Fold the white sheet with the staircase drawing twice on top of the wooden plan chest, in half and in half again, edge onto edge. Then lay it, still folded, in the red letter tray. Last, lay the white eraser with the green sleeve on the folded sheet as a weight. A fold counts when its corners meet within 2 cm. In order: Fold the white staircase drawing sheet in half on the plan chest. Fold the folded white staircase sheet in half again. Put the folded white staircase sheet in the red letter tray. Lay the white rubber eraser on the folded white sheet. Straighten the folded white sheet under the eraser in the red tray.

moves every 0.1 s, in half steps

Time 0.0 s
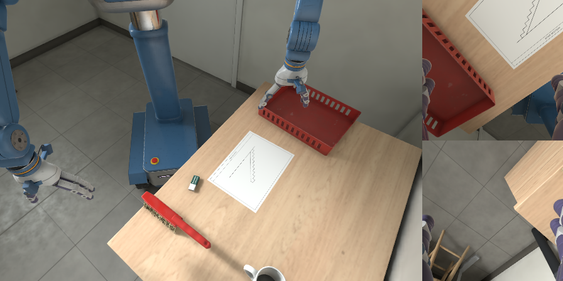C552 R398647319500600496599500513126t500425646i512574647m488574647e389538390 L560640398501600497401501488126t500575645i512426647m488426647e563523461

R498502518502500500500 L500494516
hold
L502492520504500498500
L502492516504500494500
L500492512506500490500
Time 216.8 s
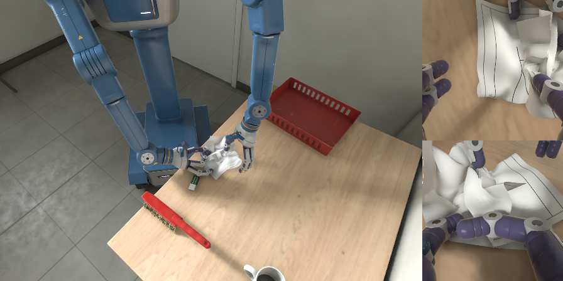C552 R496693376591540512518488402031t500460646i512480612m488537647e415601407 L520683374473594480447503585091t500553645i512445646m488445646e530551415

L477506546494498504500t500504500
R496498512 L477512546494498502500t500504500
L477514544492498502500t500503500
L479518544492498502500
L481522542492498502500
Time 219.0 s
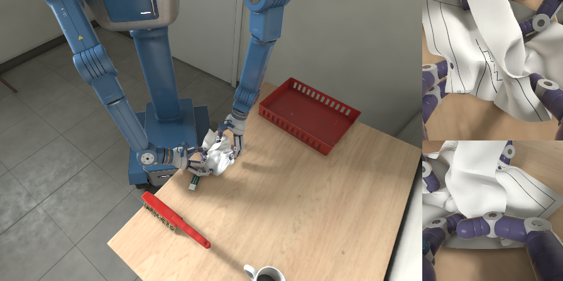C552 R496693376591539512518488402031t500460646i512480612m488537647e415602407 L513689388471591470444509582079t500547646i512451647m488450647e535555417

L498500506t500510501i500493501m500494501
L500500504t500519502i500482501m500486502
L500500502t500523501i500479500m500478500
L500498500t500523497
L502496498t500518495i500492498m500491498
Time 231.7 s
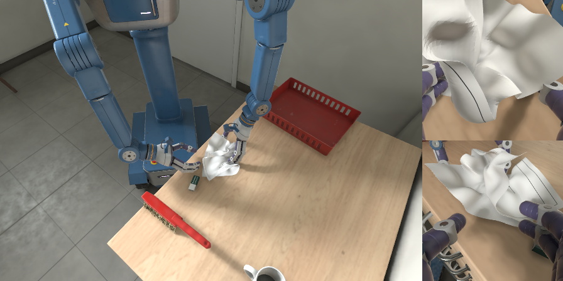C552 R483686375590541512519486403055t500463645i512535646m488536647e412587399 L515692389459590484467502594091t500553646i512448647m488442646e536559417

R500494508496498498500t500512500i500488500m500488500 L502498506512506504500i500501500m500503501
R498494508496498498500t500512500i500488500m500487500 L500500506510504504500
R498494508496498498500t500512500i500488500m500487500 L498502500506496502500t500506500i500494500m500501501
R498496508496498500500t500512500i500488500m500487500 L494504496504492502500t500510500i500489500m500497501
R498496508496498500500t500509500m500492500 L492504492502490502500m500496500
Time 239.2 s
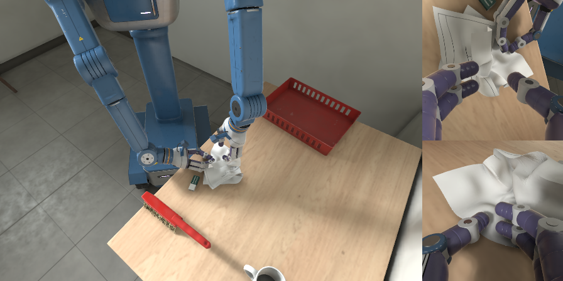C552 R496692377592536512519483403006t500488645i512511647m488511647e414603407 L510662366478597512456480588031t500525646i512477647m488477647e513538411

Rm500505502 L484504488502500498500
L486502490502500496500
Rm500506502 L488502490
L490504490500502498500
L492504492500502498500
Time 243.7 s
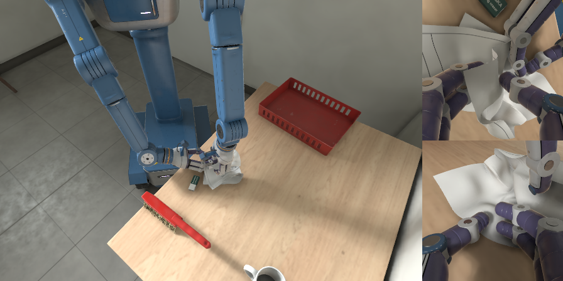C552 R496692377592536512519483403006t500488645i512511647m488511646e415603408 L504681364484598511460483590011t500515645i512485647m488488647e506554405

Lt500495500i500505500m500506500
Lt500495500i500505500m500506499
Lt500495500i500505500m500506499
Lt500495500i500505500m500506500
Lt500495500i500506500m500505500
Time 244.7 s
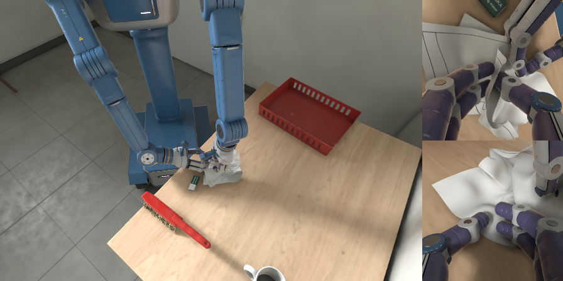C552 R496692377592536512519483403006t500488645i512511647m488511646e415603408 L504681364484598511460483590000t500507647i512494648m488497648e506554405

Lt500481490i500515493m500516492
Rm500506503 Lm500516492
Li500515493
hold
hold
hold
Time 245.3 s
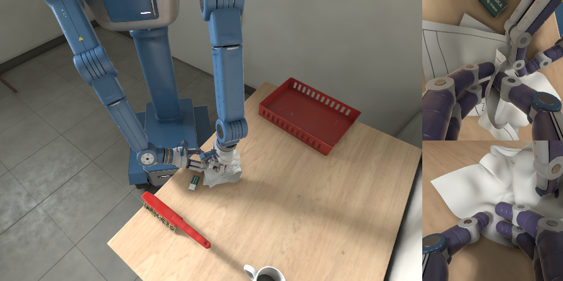C552 R496692377592536512519483403006t500488645i512511647m488511647e414603407 L504681364484598511460483590000t500507646i512494647m488498648e506554405

L500500504
hold
hold
hold
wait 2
Rm500507502 L500500504
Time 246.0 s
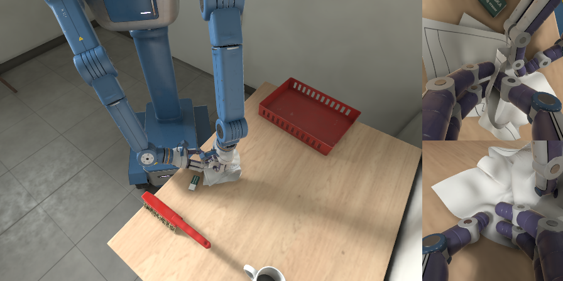C552 R496692377592536512519483403006t500488645i512511647m488511647e414603407 L504681364484598511460483590000t500507646i512494647m488498648e506554405

hold
hold
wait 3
L500500504
hold
hold
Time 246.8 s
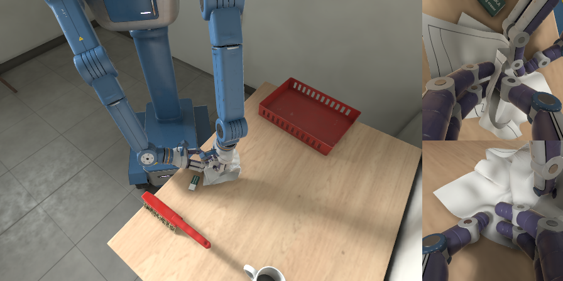C552 R496692377592536512519483403006t500488645i512511647m488511646e414603407 L504681365484598511460483590000t500507646i512494647m488498647e506554405

hold
hold
Rm500506502 L508488504498498510500
L518478506498496518500
L524474508498494522500
L524472508496494524500
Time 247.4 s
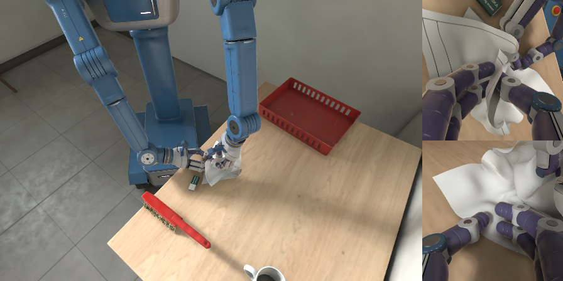C552 R497692377592536512519483403006t500488645i512511647m488511646e415603408 L507678366473596509460480589000t500507646i512495647m488498648e512552407

Rm500506503 L524472508496494524500
L524474508498494522500
L526476510498490520500
L528478512500486520500
L530480516500484518500
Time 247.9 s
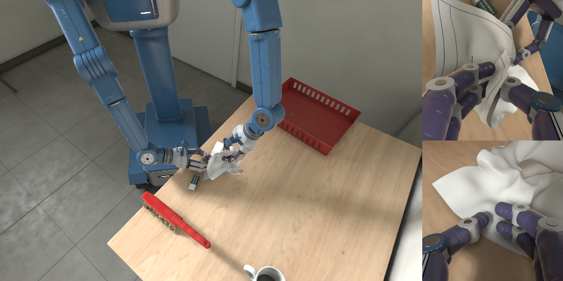C552 R496692377592536512519483403006t500488645i512511647m488511647e414603407 L513670368453588503456473586000t500507646i512495647m488498648e525550412

L530482516500484518500
L528484518502484518500
L530486518502482518500
Rm500506502 L530488518504480516500
L528490518506480514500
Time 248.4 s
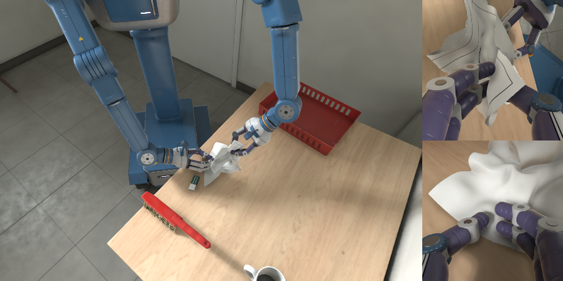C552 R496692377592536512519483403006t500488645i512511647m488511647e414603407 L519667371440580496448465578000t500506646i512495647m488498648e536551419

L526494518508480510500
L524496518512480508500
L524498518514480508500
L524498516512478506500
L524498516512478506500
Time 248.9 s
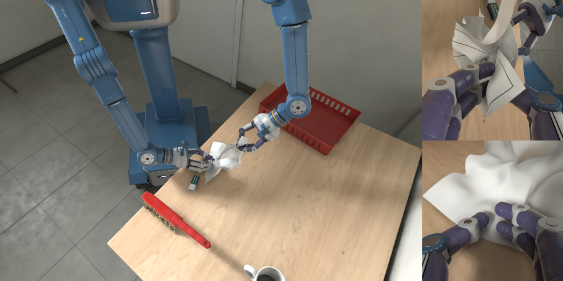C552 R497692377592536512520483403006t500488645i512511647m488511647e415603408 L526666375435575491437453562000t500506646i512495647m488498648e543553423

L526498518512478508500
L524500518512480508500
L524500516512480506500
L516498512508488504500
Rm500505502
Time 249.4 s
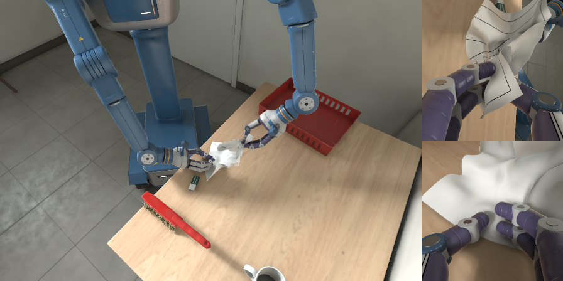C552 R497692377592536512520483403006t500488645i512511647m488511647e415603408 L530666378432572487432444548000t500506646i512495647m488498648e548555427

hold
L502498502502500498500
hold
L504498504
hold
L506502506502496500500
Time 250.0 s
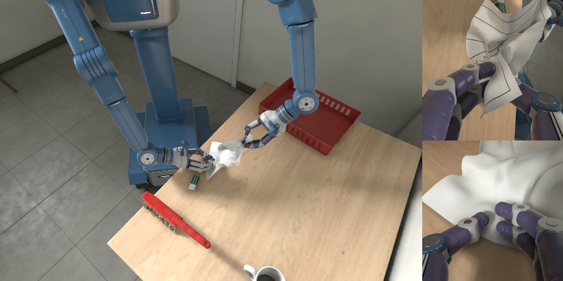C552 R497692377592536512520483403006t500488645i512511647m488511647e414603408 L530666378432572488432444548000t500506646i512495647m488498648e548555427

L510504508504492502500
L512504510506490502500
L512504510508490502500
L512504508506490502500
L512504508506490502500
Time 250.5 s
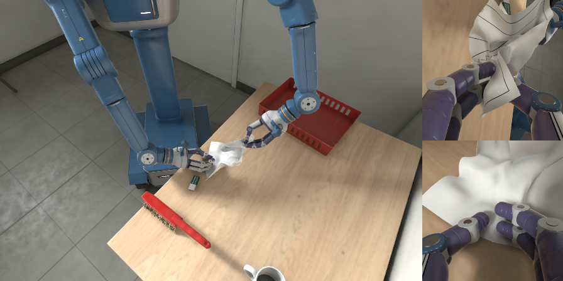C552 R497692377592536512520483403006t500488645i512511647m488511647e414603408 L532667379431571485430440539000t500506646i512495647m488498648e549557429

L512504508506492502500
L512504510506492502500
Rm500504502 L512504510506490502500
L512502510506490502500
L514502510508490502500
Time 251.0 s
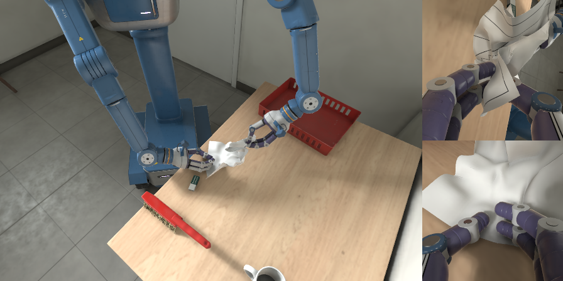C552 R497692377592536512520483403006t500488645i512511647m488511647e414603408 L535669380430570483429437531000t500506646i512495647m488498648e550559430

L512504510508490502500
L512504508506490502500
L512504508506492502500
L512504510506492502500
L512504510506490502500
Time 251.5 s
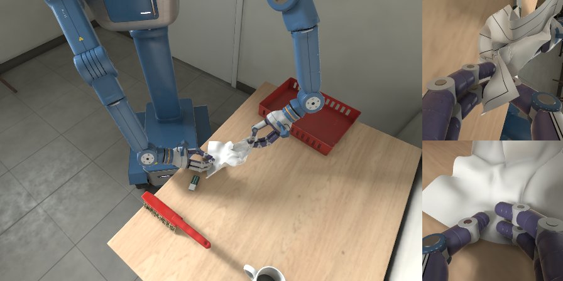C552 R497692377592536512520483403006t500488645i512511647m488511647e414603408 L537670382430569481429433521000t500506646i512495647m488497648e551561431

L514502510506490502500
L514502510506492502500
L512504510506492502500
L512504510508490502500
Rm500504501 L512504510508490502500
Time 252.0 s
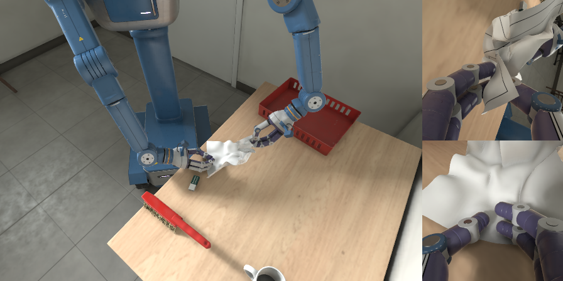C552 R497692377592536512520483403006t500488645i512511647m488511647e414603408 L540672383430568478429430511000t500506646i512495647m488497648e552563432

L512504508506492502500
L512504508506492502500
L512504510506490502500
L510504510506492502500
L510504510506492502500
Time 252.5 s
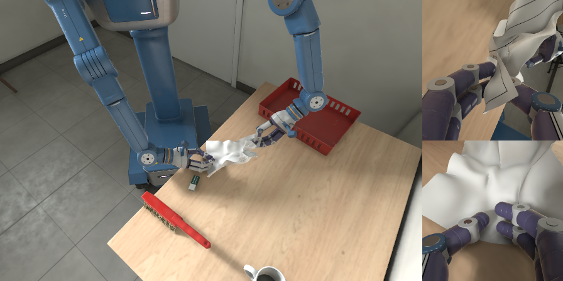C552 R497692377592536512520483403006t500488645i512511647m488511646e415603408 L542674384430567476431428502000t500506646i512495647m488497648e553565433

L512504510506492502500
Rm500503502 L512504510504492502500
L512504510504492502500
L512504510504492502500
L510504508504494500500
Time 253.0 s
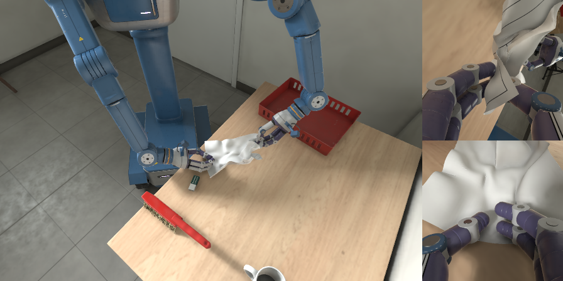C552 R497692377592536512520483403006t500488645i512511647m488511647e415603408 L544675386430566473433426494000t500506646i512495647m488497648e554567434

L510504508504494500500
L510504508504492502500
L510506510504492502500
L510506510504492502500
Rm500503501 L510504508504492502500
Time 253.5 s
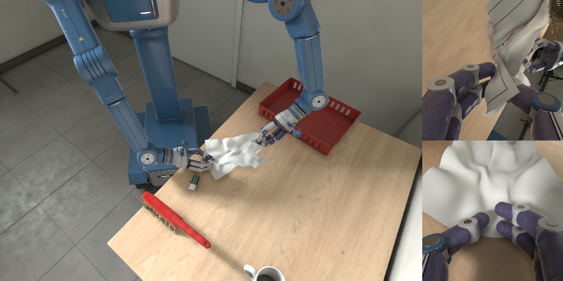C552 R497692377592536512519483403006t500488645i512511647m488511647e414603408 L546677387431566471434425488000t500506646i512495647m488498648e555569435

L510504508504492502500
L510504510506492502500
L510506510506492502500
L510504508504494502500
L510504508504494502500
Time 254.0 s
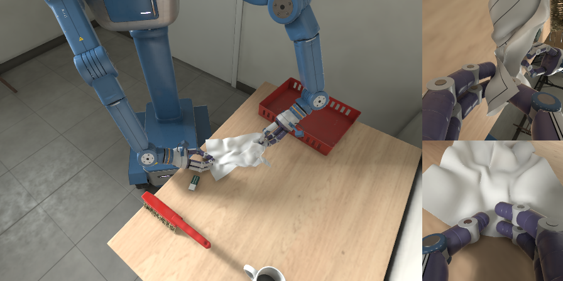C552 R497692377592536512519483403006t500488645i512511647m488511647e415603408 L548679388431565468438424480000t500506646i512495647m488498648e555571436

L510504510504492502500
L510506510504492502500
L510504508504492502500
L508504508504494502500
L510504510504494502500
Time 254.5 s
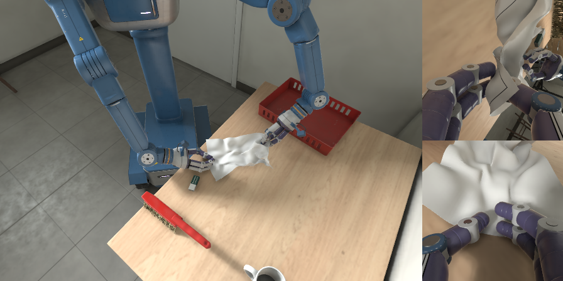C552 R497692377592536512519483403006t500488645i512511647m488511647e415603408 L550681389432564465441424474000t500506646i512495647m488498648e555574437

L510504508502494502500
L510502508
L510504510502496500500
L510504510502496500500
L510504508500496502500
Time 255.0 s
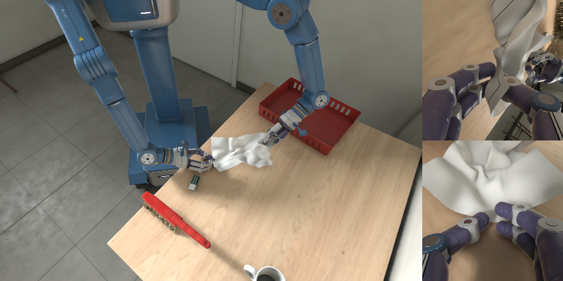C552 R497692377592536512519483403006t500488645i512511647m488511647e414603408 L553683391432564464443423470000t500506646i512495647m488498648e555576438

L508502506
L508504508500498500500
L510504506500496500500
Rm500502501 L508502506
L504500506
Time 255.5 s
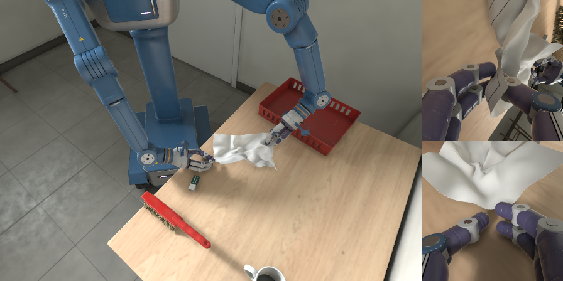C552 R497692377592536512519483403006t500488645i512511647m488511647e414603408 L555684392432563462445422469000t500506646i512495647m488498648e555579438

hold
hold
hold
hold
R494486510 Lt500483491i500513494m500514493
R490476510 Lt500493495i500504497m500504496
